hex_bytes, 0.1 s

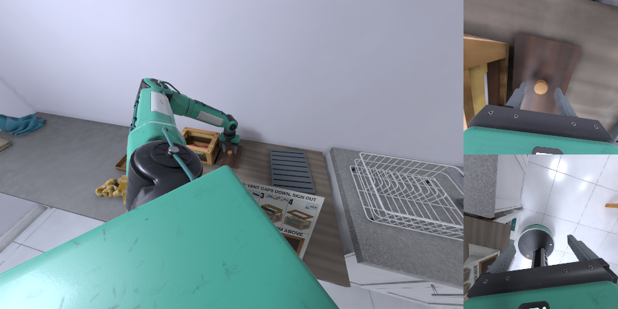R 494 459 -161, 0 100 0, 21 0 -98, 110. L -13 699 658, 0 100 -1, 97 0 -23, 59. Base. Head 58 48. Camera 751, 0 75 67, 100 0 0

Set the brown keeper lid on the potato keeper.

8008008008008008000007F980884F80080080082F800800800800800
